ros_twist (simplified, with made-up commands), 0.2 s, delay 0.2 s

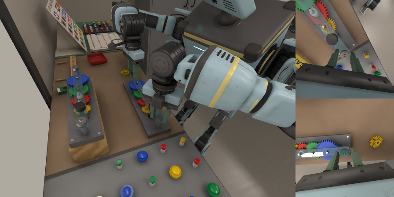R 429 -203 80, 1 0 -100, -14 -99 0, 36. L 512 65 80, 0 0 -100, -42 91 0, 36. Base. Camera 771 291 458, -50 -56 -66, -77 63 5

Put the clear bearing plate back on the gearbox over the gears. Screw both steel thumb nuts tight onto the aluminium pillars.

right_twist: {linear: {x: 0.000, y: -0.001, z: -0.002}, angular: {x: 0.00, y: 0.00, z: 2.10}}
right_gripper: {position: 0.036}
left_twist: {linear: {x: 0.001, y: 0.001, z: 0.002}, angular: {x: 0.00, y: -0.03, z: 2.15}}
left_gripper: {position: 0.036}
cmd_vel: {linear: {x: 0.000, y: 0.000}, angular: {z: 0.00}}
